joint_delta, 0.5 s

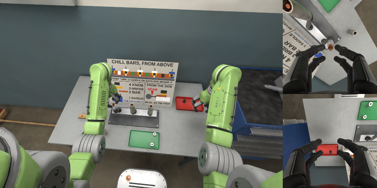R joints 13 -23 89 44 124 142 21, 474 -288 1024, 0 0 -100, -1 100 0, 40, tips 18 -28 147, 18 28 147, -18 28 146, -18 -28 146. L joints 3 -11 58 67 117 151 71, 492 216 982, 0 0 -100, -72 69 0, 24, tips 19 20 147, 18 -20 146, -18 -20 147, -18 20 147. Torso joints 808. Base. Head 5 55. Camera 106 6 1644, 57 5 -82, 9 -100 0

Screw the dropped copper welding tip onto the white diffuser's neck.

R500504487513493510492500t500500500i500500500m500500500r500500500 L505483512505500499722501i500500501m500499500r500500500 B500500500 E500500
